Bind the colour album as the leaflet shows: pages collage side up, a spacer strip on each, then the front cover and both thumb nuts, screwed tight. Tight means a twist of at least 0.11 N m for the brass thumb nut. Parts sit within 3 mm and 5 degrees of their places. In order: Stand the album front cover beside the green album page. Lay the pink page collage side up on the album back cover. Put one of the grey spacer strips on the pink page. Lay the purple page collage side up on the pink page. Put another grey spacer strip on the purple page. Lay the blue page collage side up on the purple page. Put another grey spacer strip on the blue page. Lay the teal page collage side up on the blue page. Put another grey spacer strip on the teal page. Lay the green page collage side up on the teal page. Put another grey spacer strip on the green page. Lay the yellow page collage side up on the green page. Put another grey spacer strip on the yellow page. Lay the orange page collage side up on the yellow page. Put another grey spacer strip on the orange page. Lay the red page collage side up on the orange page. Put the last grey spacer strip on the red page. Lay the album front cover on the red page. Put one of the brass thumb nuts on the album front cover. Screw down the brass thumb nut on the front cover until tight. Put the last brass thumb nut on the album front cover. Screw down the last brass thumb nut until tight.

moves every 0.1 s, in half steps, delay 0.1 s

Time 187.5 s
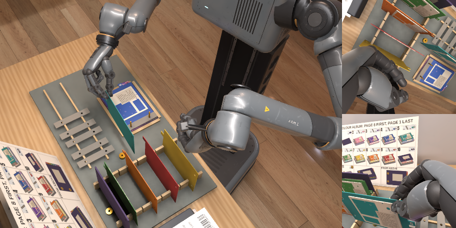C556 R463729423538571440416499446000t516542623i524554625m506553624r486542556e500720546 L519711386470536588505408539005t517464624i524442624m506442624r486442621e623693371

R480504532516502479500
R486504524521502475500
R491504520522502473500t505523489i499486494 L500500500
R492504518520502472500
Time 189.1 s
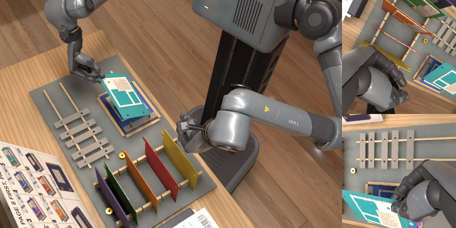C556 R457738441586545475450583477000t516541623i524554625m506553624r486543556e474713537 L519711386470536588505408539005t517464624i524442624m506442624r486442621e623693371

R499530511522500473500t505524489i499486494m500490494e467478488
R499530511520500472500t504522490i499487494e465474489
R500530509520502472500e466474487
R499532506521502475500m500491495e471484482
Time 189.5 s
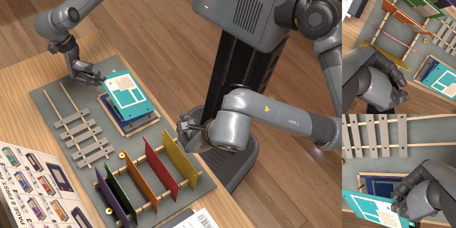C556 R457745444594529480469595492000t517541623i524554624m506553624r486543556e467708534 L519711386470536588505408539005t517464624i524442624m506442624r486442621e623693371

R500532504520502477500t505525488i499485493m500489494e477492476
R501532503517502478500t504522490i499487494m500491495e480490475
R499526502514502483500e482490478
R497518501509500489500e489496482
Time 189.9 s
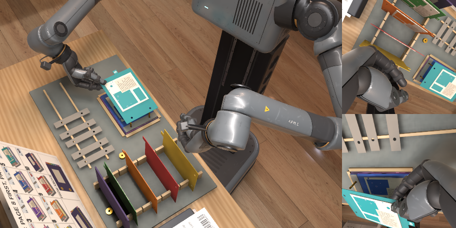C556 R457750445597516482485599504000t517541623i524554624m506553624r486543556e463707530 L519711386470536588505408539005t517464624i524442624m506442624r486442621e623693371

R500510500504500493500
hold
R502500501502500501500
hold
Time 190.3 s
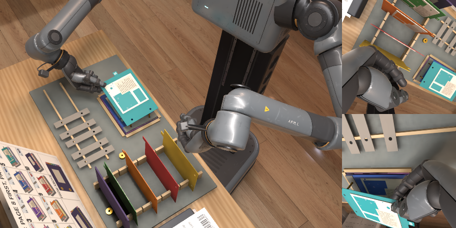C556 R457753445598511482491599509000t517541623i524554624m506553624r486543556e462706527 L519711386470536588505408539005t517464624i524442624m506442624r486442621e623693371

hold
R500502500498502499500
R499506502496502500500
R498512503493504501500
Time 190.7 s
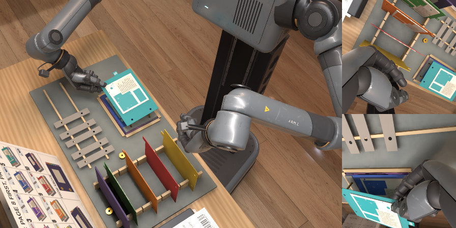C556 R457753445598511482490599509000t517541623i524554624m506553624r486543556e462706527 L519711386470536588505408539005t517464624i524442624m506442624r486442621e623693371

R500514504493506501500
R502510504494504499500
R501506503496502500500
hold
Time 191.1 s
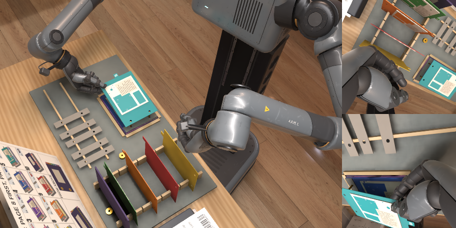C556 R457756445597510478491599504000t517541623i524554624m506553624r486543556e464708530 L519711386470536588505408539005t517464624i524442624m506442624r486442621e623693371

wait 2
R500500500
R500502500
R500504500
R500504500
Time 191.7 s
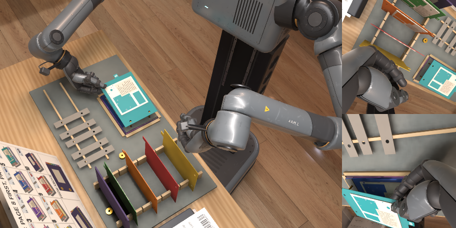C556 R457756446597510478490599504000t517541623i524554624m506553624r486543556e464708529 L519711386470536588505408539005t517464624i524442624m506442624r486442621e623693371

R500504500
R502504501
R502504501
R500504500
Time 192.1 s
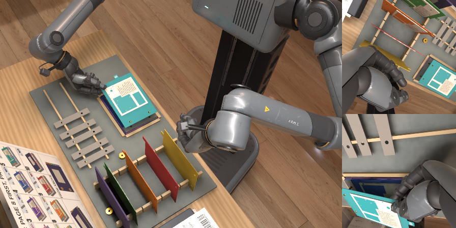C556 R457757446597510478490599504000t517541623i524554624m506553624r486543556e464708529 L519711386470536588505408539005t517464624i524442624m506442624r486442621e623693371

R500504500
R500502500
hold
hold
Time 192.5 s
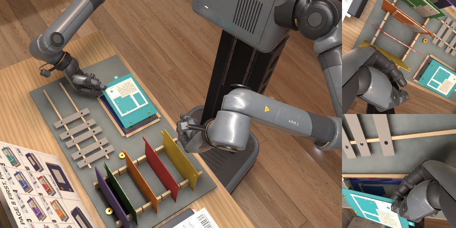C556 R457758446597510478490599504000t517541623i524554624m506553624r486543556e464708529 L519711386470536588505408539005t517464624i524442624m506442624r486442621e623693371

R500500500
R500502500502500501500
R500504500503500502500
R502504501503500502500
R503502499503500502500
R501502498505500503500
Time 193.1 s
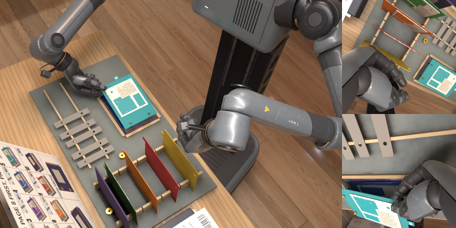C556 R457759445597512478489599506000t517541623i524554624m506553624r486543556e464708529 L519711386470536588505408539005t517464624i524442624m506442624r486442621e623693371

R499504497505500503500
R500504500505500503500
hold
R500502500502500501500
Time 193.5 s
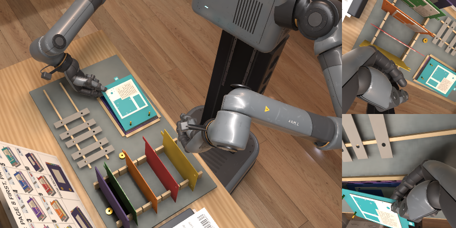C556 R457759445597515478487599509000t517541623i524554624m506553624r486543556e464708528 L519711386470536588505408539005t517464624i524442624m506442624r486442621e623693371

hold
hold
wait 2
Rt501511496i499493497m500495498
Rt499500500i500499500m500499500
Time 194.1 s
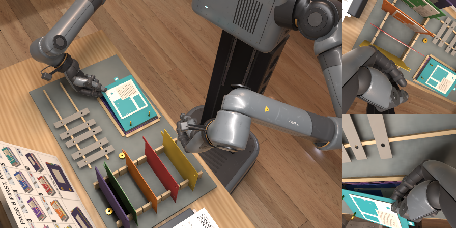C556 R457760445596515478487599510000t517541623i524554624m506553624r486543556e464708528 L519711386470536588505408539005t517464624i524442624m506442624r486442621e623693371

Rt500499500i500501500m500501500
Rt500499500i500502500m500502500
Rt501499499i500502499m500502499
Rt500498500i500503500m500503500
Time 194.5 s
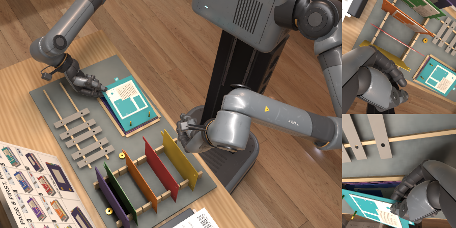C556 R457760445596515478487599510001t516539623i524556624m506555624r486543556e464708528 L519711386470536588505408539005t517464624i524442624m506442624r486442621e623693371

Rt500493500i501506500m500506500r500498504
Rr500497506
Rm500504500r500498507
Rr500499506
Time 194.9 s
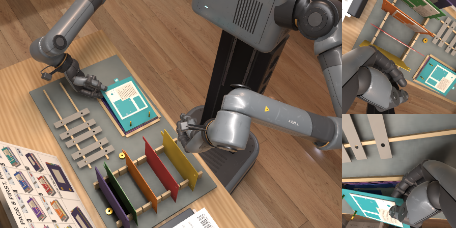C556 R457760445596515478487599510013t516532623i525562624m506561624r487540562e464708528 L519711386470536588505408539005t517464624i524442624m506442624r486442621e623693371

hold
Rr500500502
hold
Rr500500501
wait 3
R500500500501500503500
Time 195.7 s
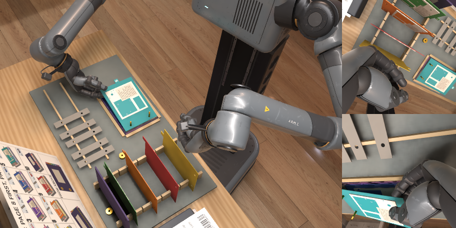C556 R457760445596515478487599510014t516532623i525562624m506562624r487540567e464708528 L519711386470536588505408539005t517464624i524442624m506442624r486442621e623693371

R500500500502500505500
R500502500501500510500
R500502500502500513500
R502500501502500513500
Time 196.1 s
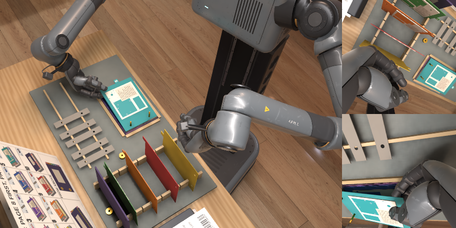C556 R457760445595522479480597511014t516532623i525562624m506562624r487540567e464707530 L519711386470536588505408539005t517464624i524442624m506442624r486442621e623693371

R499500502504502514500
R499502502504502514500
R500502500502500513500
R500502500503500511500
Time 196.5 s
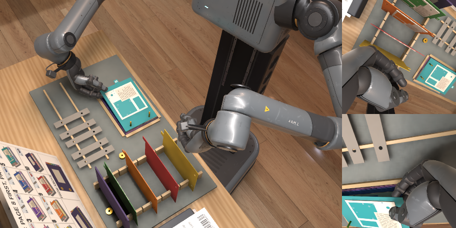C556 R457761445592532479471595514014t516532623i525562624m506562624r487540567e464706532 L519711386470536588505408539005t517464624i524442624m506442624r486442621e623693371

R500500500503500511500
R500500500504500514500
R499500502502500513500
R494500503502500508500
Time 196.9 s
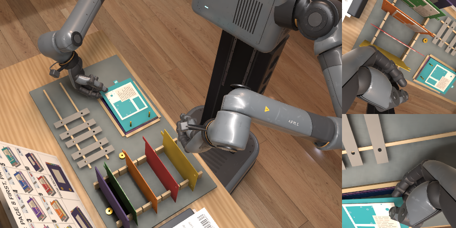C556 R456761445589540480462591516014t516532623i525562624m506562624r487540567e464705533 L519711386470536588505408539005t517464624i524442624m506442624r486442621e623693371

R488500505
R486500504
R485500506
R485498506
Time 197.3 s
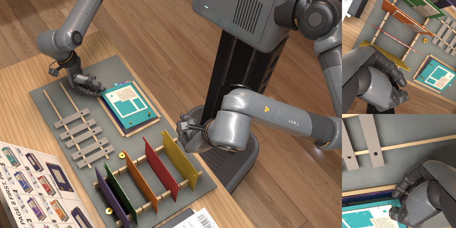C556 R454762446589542480461591516014t516532623i525562624m506562624r487540567e463704533 L519711386470536588505408539005t517464624i524442624m506442624r486442621e623693371

R484496507
R482490508
R478486511
R479484509
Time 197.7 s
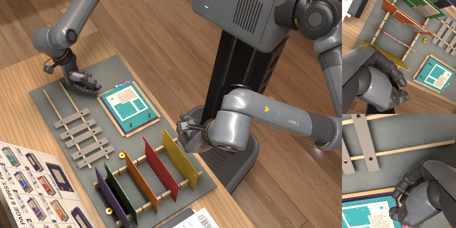C556 R450760448589542480461591516014t516532623i525562624m506562624r487540567e462703533 L519711386470536588505408539005t517464624i524442624m506442624r486442621e623693371

R484486505
R492492502
hold
hold
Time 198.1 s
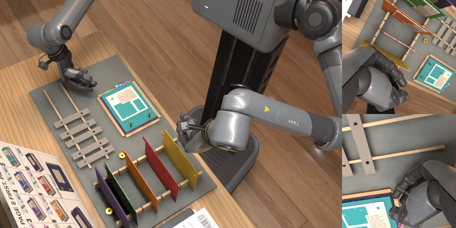C556 R447758449589542480461591516014t516532623i525562624m506562624r487540567e461702533 L519711386470536588505408539005t517464624i524442624m506442624r486442621e623693371

hold
R498500499498496503500t500498500i500502500m500502500
R498498496495490504500
R496496491490484506500
R494494487487478506500
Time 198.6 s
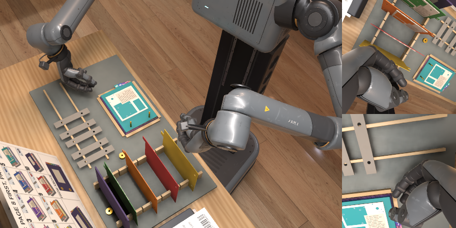C556 R447757448589544484457590510018t516530623i525564624m506564624r487540567e461701532 L519711386470536588505408539005t517464624i524442624m506442624r486442621e623693371

R494494487485474510500
R494494487482472511500
R496492486483472509500
R496492486483472509500
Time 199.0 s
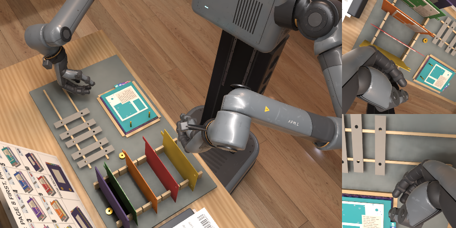C556 R445756446587549497451587490018t516530623i525564624m506564624r487540567e459701530 L519711386470536588505408539005t517464624i524442624m506442624r486442621e623693371

R494492485482472511500
R493492484482472511500
R494492485485472510500
R496492486485472510500
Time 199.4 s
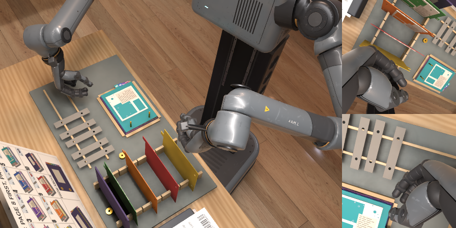C556 R444755443583555509449580469018t516530623i525564624m506564624r487540567e458701528 L519711386470536588505408539005t517464624i524442624m506442624r486442621e623693371

R496492486483472509500
R496492486483472509500
R496492486482472511500
R496492486482472511500
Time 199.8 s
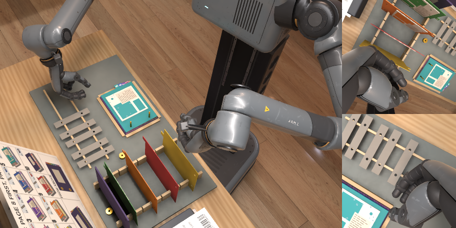C556 R443753440575563519453571448018t516530623i525564624m506564624r487540567e458701526 L519711386470536588505408539005t517464624i524442624m506442624r486442621e623693371

R496492486483472509500
R495492488483472509500
R497492489483472509500
R497492489484472512500
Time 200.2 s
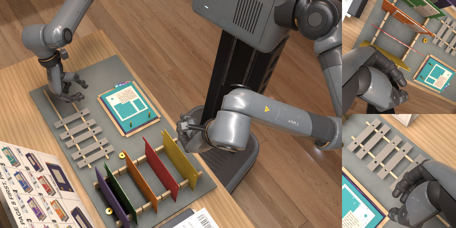C556 R442752438566571525461561431018t516530623i525564624m506564624r487540567e457700525 L519711386470536588505408539005t517464624i524442624m506442624r486442621e623693371

R495494488484472512500
R495496488483472509500
R495500488483472509500
R497504489483472509500
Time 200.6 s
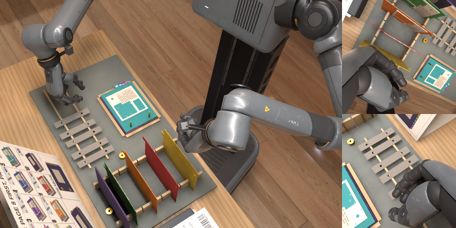C556 R440751436554579529473549417018t516530623i525564624m506564624r487540567e457700524 L519711386470536588505408539005t517464624i524442624m506442624r486442621e623693371

R497508489483472509500
R496508491483472509500
R496508491482472511500
R497510489482472511500
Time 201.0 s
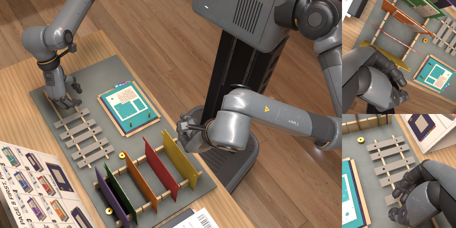C556 R439753433541586529489536407018t516530623i525564624m506564624r487540567e457701524 L519711386470536588505408539005t517464624i524442624m506442624r486442621e623693371

R497510489483474509500
R495508488483472509500
R497510489485472510500
R496510491484472512500
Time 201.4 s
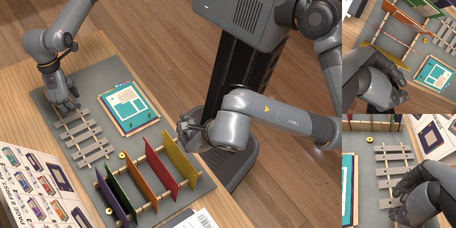C556 R438756431529592525507524403018t516530623i525564624m506564624r487540567e457702522 L519711386470536588505408539005t517464624i524442624m506442624r486442621e623693371

R496510491482472511500
R496510491483472509500
R496508491483472509500
R496506491483472509500
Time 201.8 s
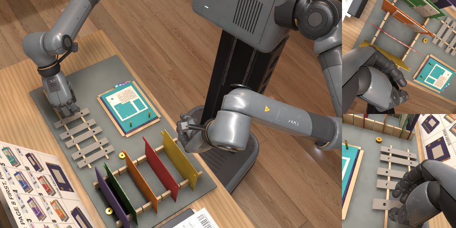C556 R436758429517597518527513404018t516530623i525564624m506564624r487540567e458703522 L519711386470536588505408539005t517464624i524442624m506442624r486442621e623693371

R496508491482472511500
R496512491482472511500
R496512491485472510500
R496510491485472510500
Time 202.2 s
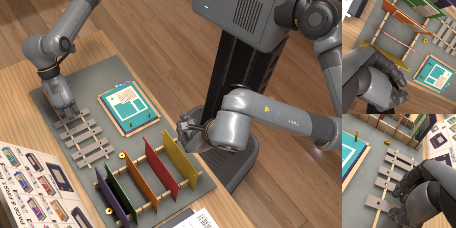C556 R435760426507599508546504411018t516530623i525564624m506564624r487540567e458704520 L519711386470536588505408539005t517464624i524442624m506442624r486442621e623693371

R495510493486476508500
R495510493487480506500
R498512495493488505500
R499514497496494502500
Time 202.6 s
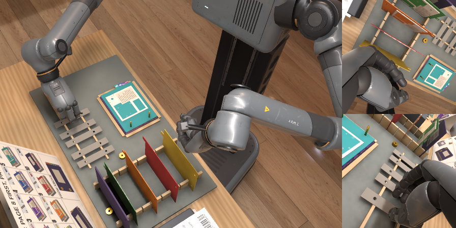C556 R434763425501600500558500419018t516530623i525564624m506564624r487540567e458706519 L519711386470536588505408539005t517464624i524442624m506442624r486442621e623693371

R500516500
R500516500
R499514502
R499512502
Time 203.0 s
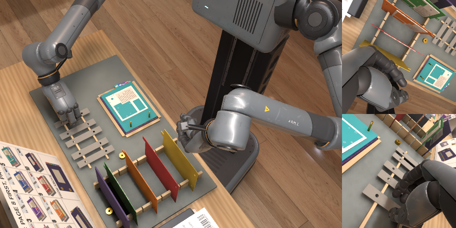C556 R434766424501600500559499419018t516530623i525564624m506564624r487540567e459707518 L519711386470536588505408539005t517464624i524442624m506442624r486442621e623693371

R502510501
R502508501
R502506501
hold
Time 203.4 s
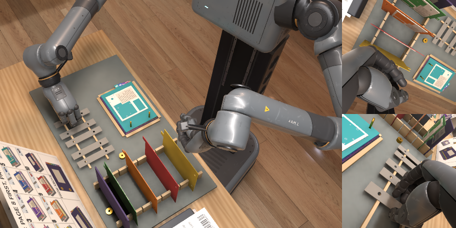C556 R434768425501600500559499419018t516530623i525564624m506564624r487540567e459707518 L519711386470536588505408539005t517464624i524442624m506442624r486442621e623693371

Rt501499500
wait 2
Rt500501500i500501500
Rt500506499i500498500m500498499r500500499
Rm500497499r500500498
Rr500500497
Rt501505499i500497499
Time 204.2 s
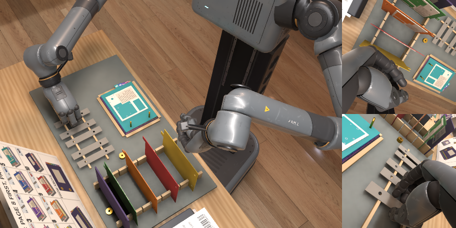C556 R434768425501600500559499419016t517531623i525564625m506563624r487540565e459707518 L519711386470536588505408539005t517464624i524442624m506442624r486442621e623693371

Rr500501498
hold
Rm500498500
Rr500500499
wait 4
R500500500
hold
R500498500
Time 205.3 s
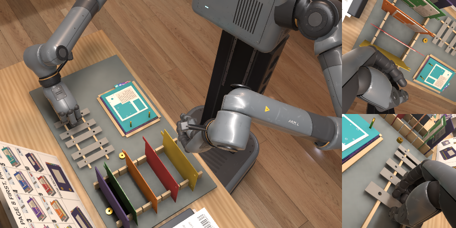C556 R434768425501600500559499419015t517532623i525563624m506563624r487541562e459707518 L519711386470536588505408539005t517464624i524442624m506442624r486442621e623693371

hold
Rt500504499m500497499
R500498500t500503499m500498499
R500496500i500499500
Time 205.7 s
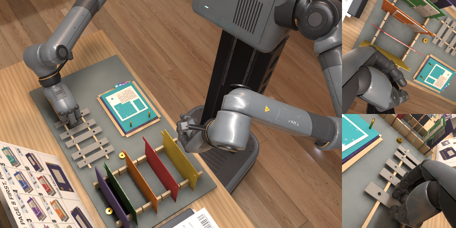C556 R434768425501600500559499419011t517534622i525562624m506562624r487541562e459707518 L519711386470536588505408539005t517464624i524442624m506442624r486442621e623693371

R497494501t500502500
R498494499t500503500i500499500m500499500
R501494498t500504499i500498500m500498500r500500499
R503494499t500505499i500497500m500497500
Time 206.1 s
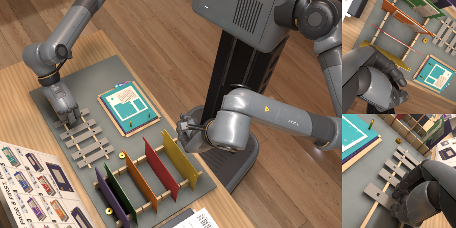C556 R434766425501600500559499419005t517538622i525560624m506560623r487541562e459707518 L519711386470536588505408539005t517464624i524442624m506442624r486442621e623693371

R500496500t501505498i500497499m500497499r500501498
Rt500498502i500499501m500498501r500499505
Ri500499501m500498501r500499506
Rt499497502i500498501m500498501
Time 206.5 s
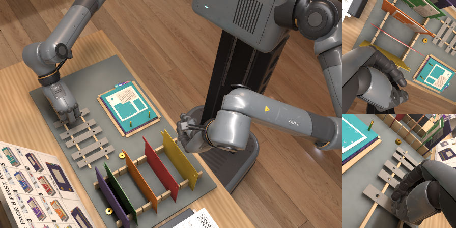C556 R434766425501600500559499419001t517540622i525558624m506557624r487540564e459706519 L519711386470536588505408539005t517464624i524442624m506442624r486442621e623693371

Rt499502501i500496500m500496500
R500498500t500503500i500495500m500496500
R500496500t500504500i500495500m500496500
R500494500t501506498i500497499m500498499r500500499
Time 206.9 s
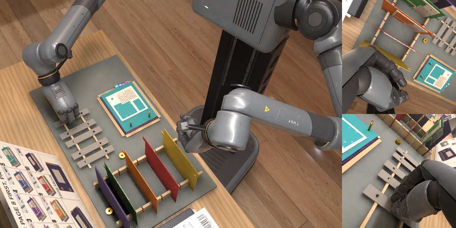C556 R434766424501600500559499419000t517540624i524554625m506552624r487540567e459706519 L519711386470536588505408539005t517464624i524442624m506442624r486442621e623693371

R500490500t501513495i500494497m500495497r500500497
R500484500t502518493i499491496m500492496
R502476504r500500497
R506470506r500500497
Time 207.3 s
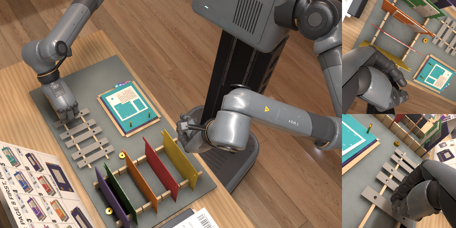C556 R434763424501600500559499419000t516544622i524553624m506550623r487540564e459706519 L519711386470536588505408539005t517464624i524442624m506442624r486442621e623693371

R514464508r500500497
R524460507r500500497
R541468505r500500497
R562480501500502500500
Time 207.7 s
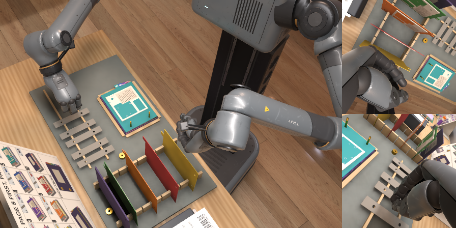C556 R438755426500600500559500419000t516544622i524553624m506550623r487540560e458704523 L519711386470536588505408539005t517464624i524442624m506442624r486442621e623693371

R576490495r500501498
R583496492500502500500
R588502490r500501499
R588502490501502498500r500501499
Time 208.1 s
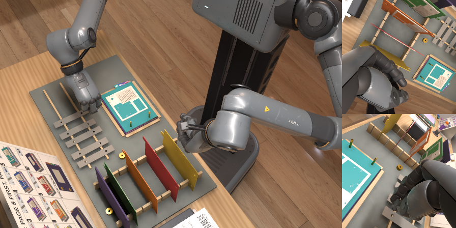C556 R457753424500600500558500418000t516544622i524553624m506550623r487541558e462705528 L519711386470536588505408539005t517464624i524442624m506442624r486442621e623693371

R588500490501502498500r500501499
R589498489498504499500r500501499
R588498490
R585500493500502500500
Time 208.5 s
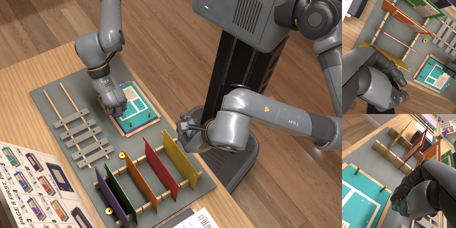C556 R476753422500600500556499417000t516544622i524553624m506550623r486543557e466709529 L519711386470536588505408539005t517464624i524442624m506442624r486442621e623693371

R569504496
R551508499
R532514504
R517518507
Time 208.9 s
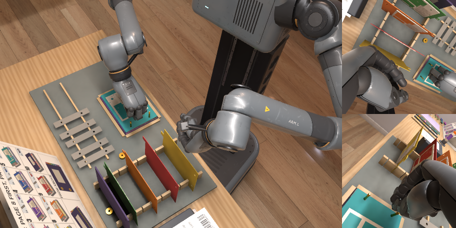C556 R488755422500600500555500417000t516544622i524553624m506550623r486543556e469713529 L519711386470536588505408539005t517464624i524442624m506442624r486442621e623693371

R508514507
R504508505
R503504502
hold
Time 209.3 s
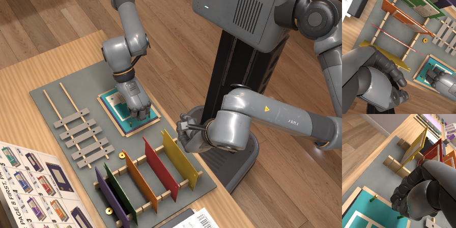C556 R489757423500600500555500417000t516544622i524553624m506550623r486543556e470713530 L519711386470536588505408539005t517464624i524442624m506442624r486442621e623693371

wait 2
Rt502513495i499494498m500496498
Rt501499500i501509502m500492491
Rt499477504i502523504m500487474r500499503
Rt498460503i504539502m500491460r500499505
Rt497455500i503537499m500500463r500499505
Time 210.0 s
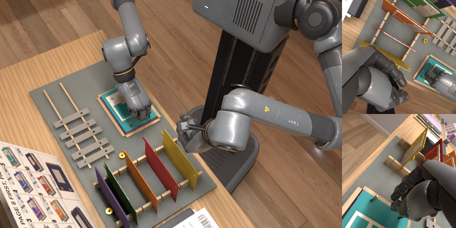C556 R489757423500600500555500417006t517532625i526570628m506539605r487542558e470713530 L519711386470536588505408539005t517464624i524442624m506442624r486442621e623693371

Rt501467497i502525496m500505481r500499506
Rt502479495i502514496r500499505
Rm500501497r500499504
Rt500495499m500501498
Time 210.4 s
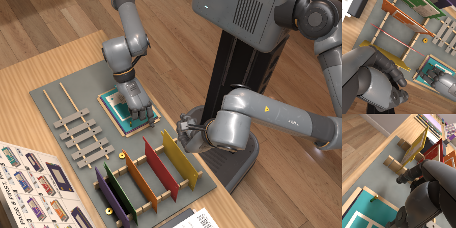C556 R489757423500600500555500417065t517491623i529602625m506543577r487540565e470713530 L519711386470536588505408539005t517464624i524442624m506442624r486442621e623693371

hold
Rt500507502i500501500
R492498502t500515502i499495500
R480496503t500516498i499489500
